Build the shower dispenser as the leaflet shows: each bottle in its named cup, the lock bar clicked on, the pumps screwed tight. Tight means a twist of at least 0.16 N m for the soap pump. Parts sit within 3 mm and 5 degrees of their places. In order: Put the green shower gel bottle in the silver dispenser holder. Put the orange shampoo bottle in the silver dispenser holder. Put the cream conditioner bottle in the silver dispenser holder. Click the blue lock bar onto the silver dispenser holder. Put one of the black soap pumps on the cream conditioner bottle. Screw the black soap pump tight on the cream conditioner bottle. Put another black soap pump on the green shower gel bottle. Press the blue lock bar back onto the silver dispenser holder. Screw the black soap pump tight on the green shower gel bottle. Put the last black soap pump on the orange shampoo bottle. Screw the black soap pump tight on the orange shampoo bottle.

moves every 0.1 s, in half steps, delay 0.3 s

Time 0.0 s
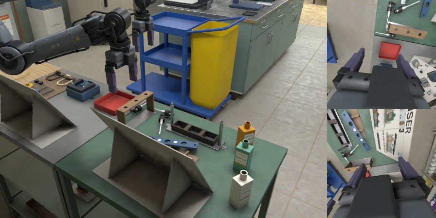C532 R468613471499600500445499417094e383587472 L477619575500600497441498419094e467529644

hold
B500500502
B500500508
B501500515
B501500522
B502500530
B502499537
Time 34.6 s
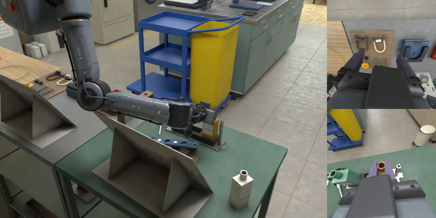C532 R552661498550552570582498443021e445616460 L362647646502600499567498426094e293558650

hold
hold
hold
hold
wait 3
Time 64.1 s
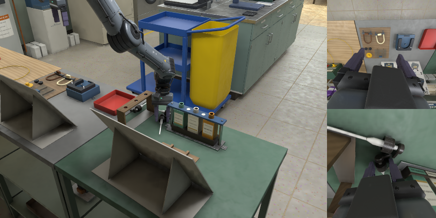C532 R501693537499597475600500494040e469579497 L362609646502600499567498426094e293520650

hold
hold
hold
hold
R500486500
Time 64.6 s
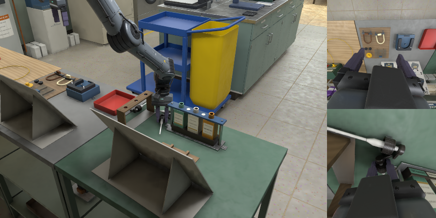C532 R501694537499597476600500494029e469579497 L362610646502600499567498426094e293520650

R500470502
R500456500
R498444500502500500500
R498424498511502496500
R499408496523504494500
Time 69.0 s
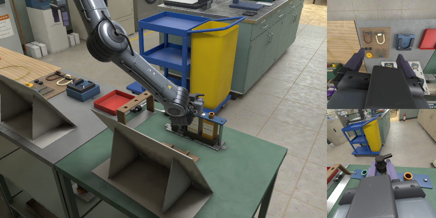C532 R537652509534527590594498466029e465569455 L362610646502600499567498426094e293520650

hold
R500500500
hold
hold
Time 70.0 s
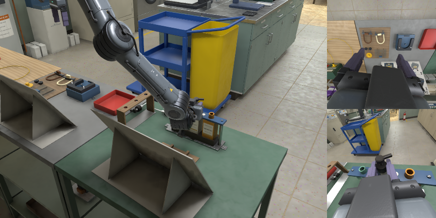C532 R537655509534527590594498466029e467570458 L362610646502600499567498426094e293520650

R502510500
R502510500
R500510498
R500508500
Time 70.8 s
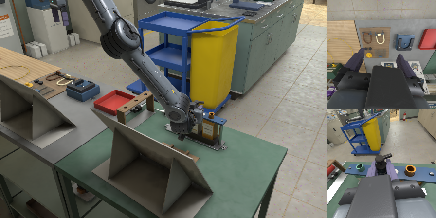C532 R538659509533527590594498466029e471571464 L362610646502600499567498426094e293520650

hold
hold
R500500500500500500517
hold
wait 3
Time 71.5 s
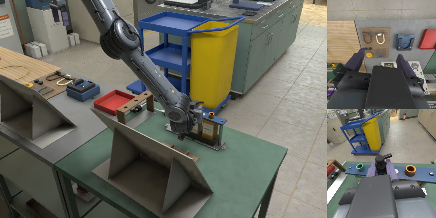C532 R537658509534527590594498466029e470571463 L362610646502600499567498426094e293520650

hold
R495496485
R488492470498500498500
R485482462486496492500
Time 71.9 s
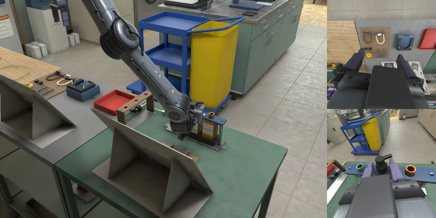C532 R537659509534527590594498466046e470571463 L362610646502600499567498426094e293520650

R486472466473492487500
R491464475453482476500e445462408
R494464487433472467500e456450414
R499462494425462465500
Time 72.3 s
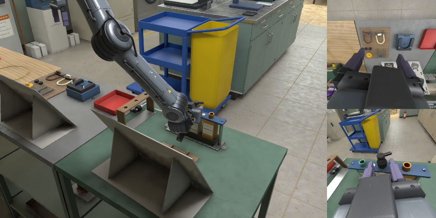C532 R535654503533535588594489469046e463567450 L362609646502600499567498426094e293520650

R500462498423456469500
R503464508426448475500
R503468516427442480500
R505480519437444487500
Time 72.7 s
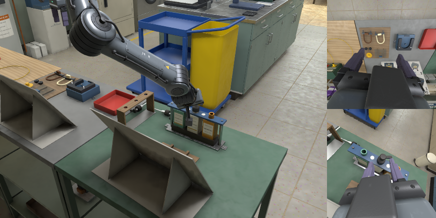C532 R534646501525571566591459510046e460552433 L362610646502600499567498426094e293520650

R507496517446450493500
R507504517451454499500
R509510515456456502500
R507520515461458507500
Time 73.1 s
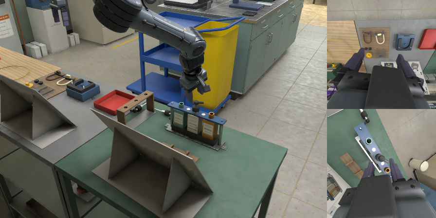C532 R534642506513594532570469564046e479541438 L362610646502600499567498426094e293520650

R502524512471466507500
R502522510481478505500
R498522502489488504500
R499516504494494503500
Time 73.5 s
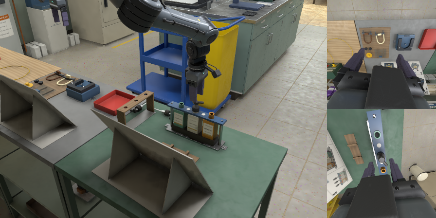C532 R536645509504600508549491587046e487546450 L362610646502600499567498426094e293520650

R500510502
R502506500
R500504500
R498502500
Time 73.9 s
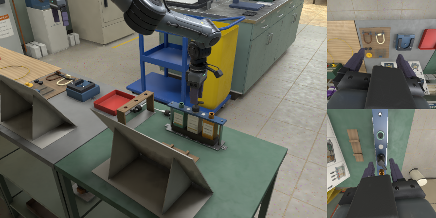C532 R536649510501600500541499591046e490551459 L362610646502600499567498426094e293520650

hold
hold
hold
R500512500500498500500
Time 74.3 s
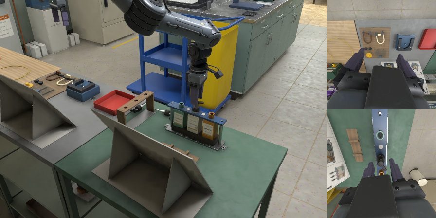C532 R536649510501600500541499591046e490551459 L362610646502600499567498426094e293520650

R498524500
R498532502
R501536504500500498460
R502534502500500498460
R500526500500500500460
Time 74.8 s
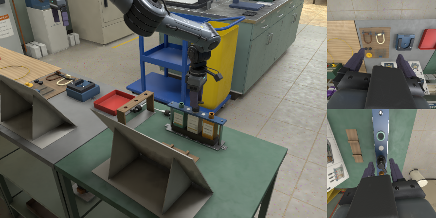C532 R535654510501600500541499591046e490553461 L362610646502600499567498426094e293520650

R502514498500500500460
R500506502500500500470
hold
hold
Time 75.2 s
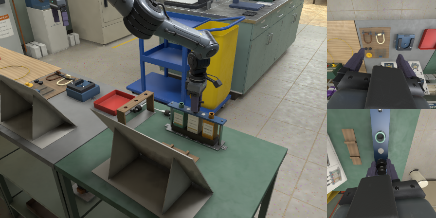C532 R536659510501600500540499591029e489555464 L362610646502600499567498426094e293520650

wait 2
R498504500500514500500
R498504500500536500500
R498502500500556500500
R498502500500576500500
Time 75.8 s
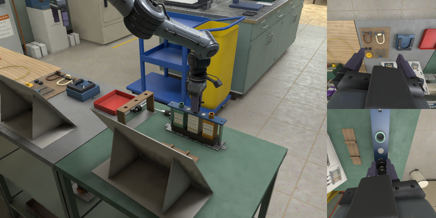C532 R536659510501600500542500591029e489555464 L362610646502600499567498426094e293520650

R498502500500586500500
R498502500500590500500
R498502500500590500500
R498504500500588502500
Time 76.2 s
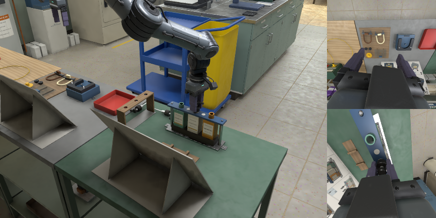C532 R536659510502600499573499568029e487557464 L362610646502600499567498426094e293520650

R498504500502588502500
R496502501502590500500
R496502501500590500500
R498502500500588502500
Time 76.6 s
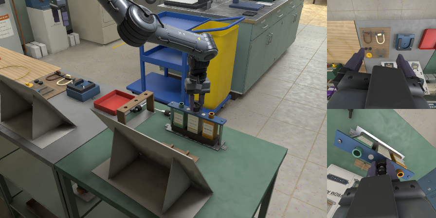C532 R537659509501600498600499498029e482563465 L362610646502600499567498426094e293520650

R498504500502588502500
R498504500502590502500
R496504503502590502500
R496502503500588502500
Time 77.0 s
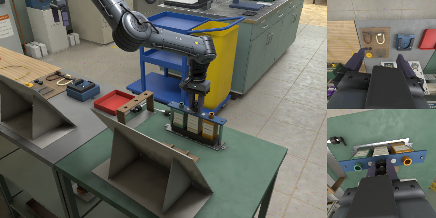C532 R537659508500600498576498435029e478567467 L362610646502600499567498426094e293520650

R496502503500588502500
R498504502502588500500
R498504502502588500500
R498504502502588500500
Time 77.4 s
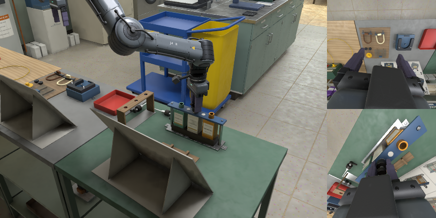C532 R536659507499600498526499403029e474571470 L362610646502600499567498426094e293520650

R498502502502588500500
R498502502502590500500
R498502502502590500500
R498502502500588500500
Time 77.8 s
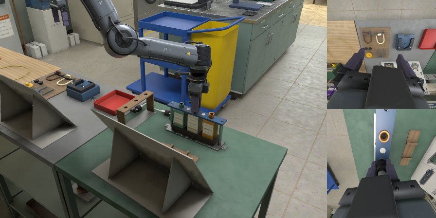C532 R536659507499600500452499412029e466577476 L362610646502600499567498426094e293520650

R498504502500588500500
R498502502500588500500
R498502502500588500500
R498502502500588500500
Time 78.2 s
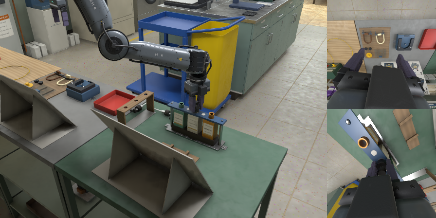C532 R535660507499600500407499463029e459582483 L362610646502600499567498426094e293520650

R498504502500590500500
R498502502500590500500
R498502502500588500500
R500502502500588500500
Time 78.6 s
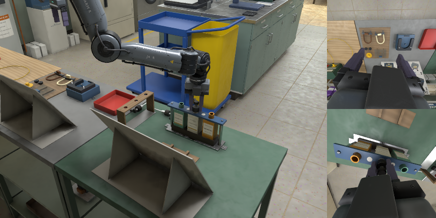C532 R534660508500600501405499530029e453585490 L362610646502600499567498426094e293520650

R500504502500588500500
R500502502500588500500
R498502502500588498500
R498502502500588498500
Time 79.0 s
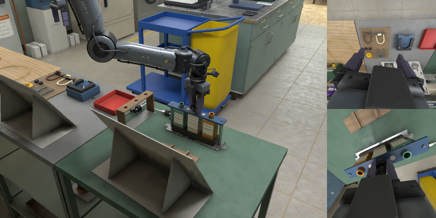C532 R534660509500600501438499579029e449586494 L362610646502600499567498426094e293520650

R500502502500576500500
R500502502500558500500
R500502502500532500500
hold
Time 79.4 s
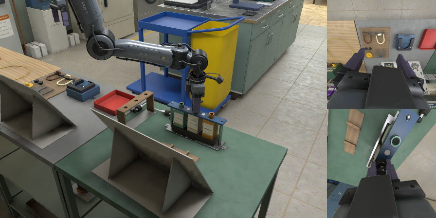C532 R535660509502600501509499600029e448586503 L362610646502600499567498426094e293520650

R500502500500502500500
hold
hold
R500502502500498502540
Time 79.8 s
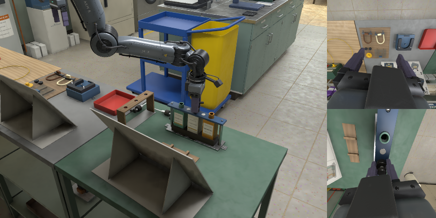C532 R535660510502600500529499596029e449585506 L362610646502600499567498426094e293520650

R500502502500498502540
R500502500500498500540
R500502500500498500540
R502498500500500500532
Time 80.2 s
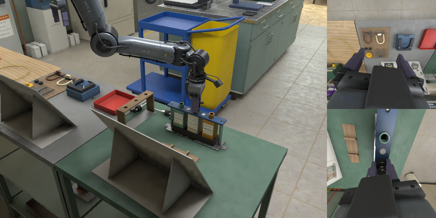C532 R535660510501600500530499595029e450585506 L362610646502600499567498426094e293520650

hold
hold
hold
R500500500500496500500
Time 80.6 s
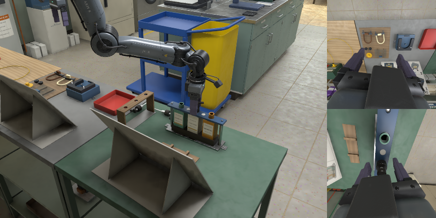C532 R535660510501600500530499595069e450585506 L362610646502600499567498426094e293520650

R500498500500476500500e501500504
R500498500500452500500e501500506
R502498502500422500500e498500498
R500498500500398500500
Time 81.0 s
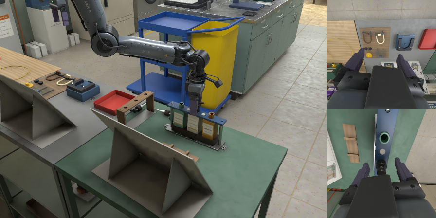C532 R535660510501600500526500597075e450585506 L362610646502600499567498426094e293520650

R500498498500388500500
R500498498500384500500
R500498500502384500500
R500500500502386500500
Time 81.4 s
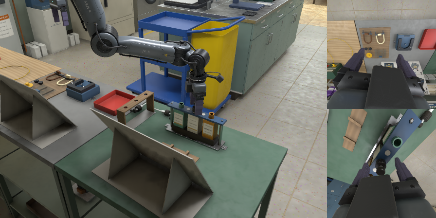C532 R535659509501600501462499593075e449586503 L362609646502600499567498426094e293520650

R500500500500386500500
R502500500500386500500
R500500500502386500500
R500500500502386500500
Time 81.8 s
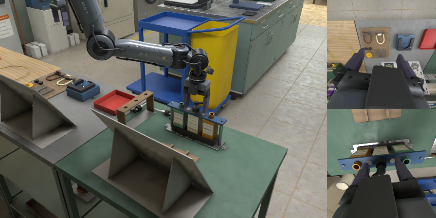C532 R534659508500600501404499528075e448586498 L362610646502600499567498426094e293520650

R500500500500386500500e519496472
R500500500500386502500
R500500498500386502500
R500502502502386500500
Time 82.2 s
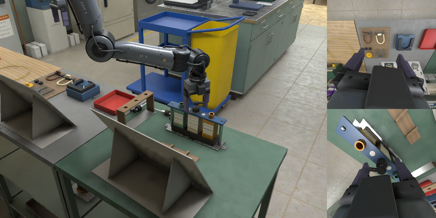C532 R535659508499600500418500443075e450586492 L362609646502600499567498426094e293520650

R500502500500386500500
R500500500500386502500e542480462
R500498500500384502500
R502498498500386500500
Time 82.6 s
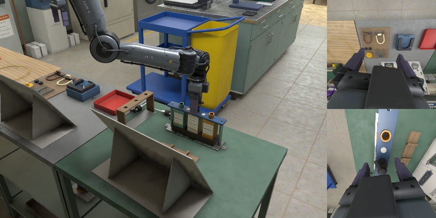C532 R536659507499600499492499400075e456584486 L362609646502600499567498426094e293520650

R500502498500386502500
R498500500500386502500
R500498502500386500500
R500500500500386500500
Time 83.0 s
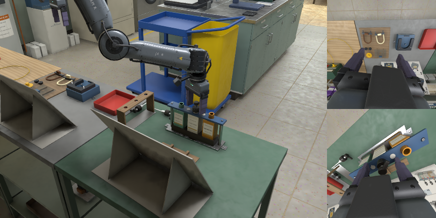C532 R537659508500600498573499431075e466578476 L362610646502600499567498426094e293520650

R500500500500386502500
R500500500500384502500
R500502500502384500500
R500502500502388500460
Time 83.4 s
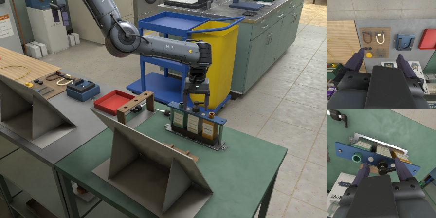C532 R536659509501600498600499502075e472573470 L362610646502600499567498426094e293520650

R500502500500408500460
R502502502500434500460
R500502500500464500500
R500500500500488500500
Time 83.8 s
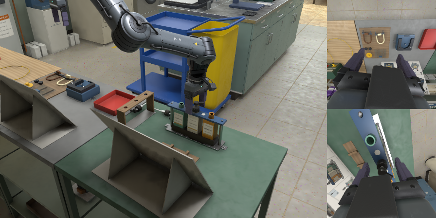C532 R535660510502600500554499584075e481564465 L362610646502600499567498426094e293520650

R500500502500498500460
R500500502500500500460
R500500500500500500464
hold
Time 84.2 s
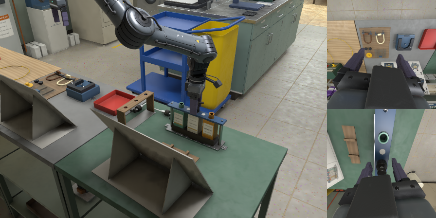C532 R535660510502600500533499594044e482563465 L362610646502600499567498426094e293520650

hold
hold
R500500500500512500500
R500502500500534500500
R500504500500556500500
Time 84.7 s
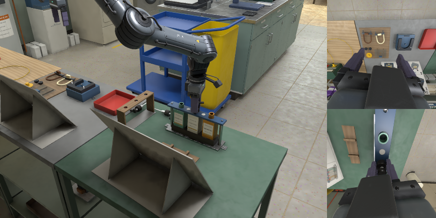C532 R535660510502600500533499594029e482563465 L362610646502600499567498426094e293520650

R500506500500576500500
R500504500500586500500
R498504500500590500500
R498504500500590500500
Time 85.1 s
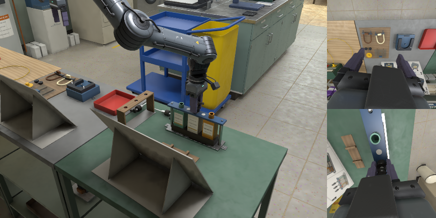C532 R536660510501600500561499579029e481564466 L362610646502600499567498426094e293520650

R498504500500590500500
R498502500500590500500
R498504500500590500500
R498504500502588502500
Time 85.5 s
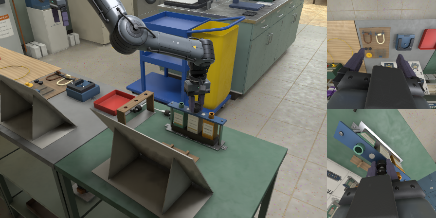C532 R537660509501600499599499515029e475570469 L362610646502600499567498426094e293520650

R498504500502588502500
R496502501500590500500
R496504501500590500500
R496504501502588502500
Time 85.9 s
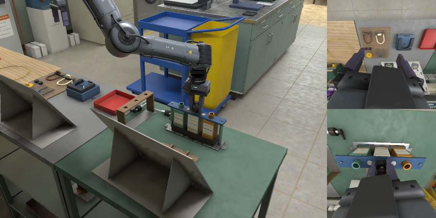C532 R537660508501600499590499456029e471574472 L362610646502600499567498426094e293520650

R496504501502588502500
R496504503500590502500
R496504503500590502500
R496504503500588500500
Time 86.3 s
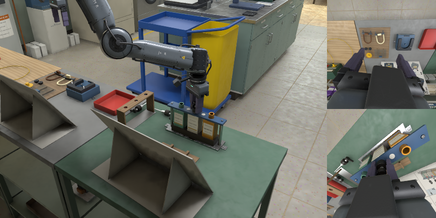C532 R537660507500600499534499406029e463580479 L362610646502600499567498426094e293520650

R496504503502588500500
R496504503502590500500
R496504503502590500500
R496504503502588500500
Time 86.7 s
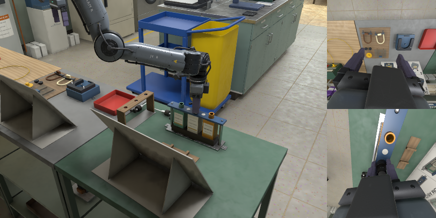C532 R536660507499600499467499406029e456583486 L362610646502600499567498426094e293520650

R497504505502588500500
R497504505502590500500
R497504505502590500500
R499504504502588500500
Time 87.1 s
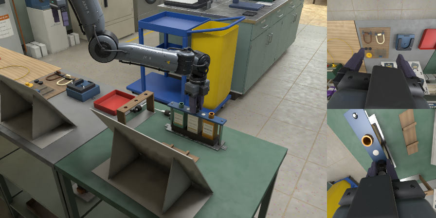C532 R535661507499600500415499448029e451585492 L362610646502600499567498426094e293520650

R499504504500588500500
R499504504500590500500
R499502504500590500500
R499502504500588500500
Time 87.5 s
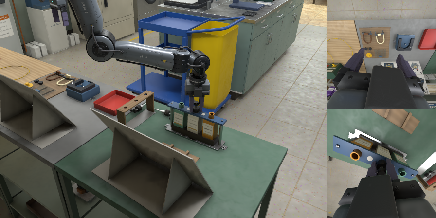C532 R534661507499600501400499505029e448586495 L362610646502600499567498426094e293520650

R499504504500588500500
R501504504500588500500
R500502502500588500500
R498502502500586498500
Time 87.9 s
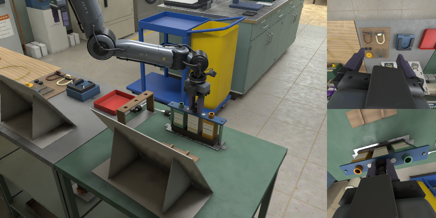C532 R534661509500600501432499574029e448586501 L362610646502600499567498426094e293520650

R500502502500580498500
R500504502500570500500
R500502502500556500500
R500502502500546500500
